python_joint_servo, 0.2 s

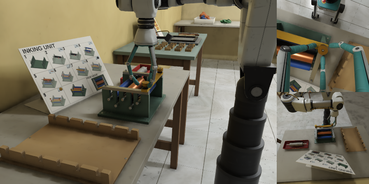R joints 88 27 -91 114 -94 89 -167, 377 5 157, 0 0 -100, 29 96 0, 43, tips 0 -28 199, 24 14 199, -24 14 199. Torso joints 371. Camera 179 836 457, 24 -90 -37, -97 -26 0
arm.servo_j([1.544, 0.477, -1.593, 1.983, -1.641, 1.546, -2.914])
arm.gripper.move(0.043)
arm.move_thumb(0.000, -0.028, 0.199)
arm.move_index(0.024, 0.014, 0.199)
arm.move_middle(-0.024, 0.014, 0.199)
torso.move(0.371)

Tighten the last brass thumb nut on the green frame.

arm.servo_j([1.543, 0.478, -1.593, 1.982, -1.640, 1.546, -2.914])
arm.gripper.move(0.039)
arm.move_thumb(0.000, -0.025, 0.199)
arm.move_index(0.022, 0.013, 0.199)
arm.move_middle(-0.022, 0.013, 0.199)
